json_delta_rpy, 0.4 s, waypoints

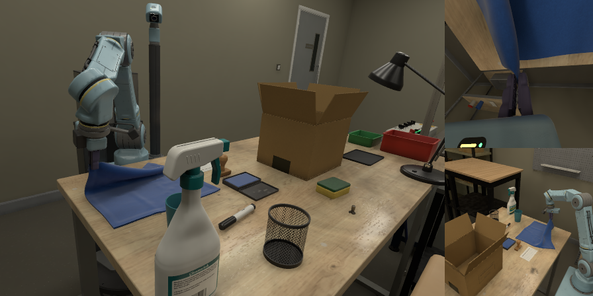R 461 -284 104, -23 0 -97, 97 -2 -23, 4. Base. Camera 1140 -496 379, -68 66 -31, 68 73 7

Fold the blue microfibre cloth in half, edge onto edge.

{"arm": {"position": {"x": 78.4, "y": -2.8, "z": -23.1}, "rotation": {"roll": 0.0, "pitch": 8.0, "yaw": -0.1}, "grip": 0.00}, "base": {"forward": 0.0, "left": 0.2, "turn_left": 0.0}}
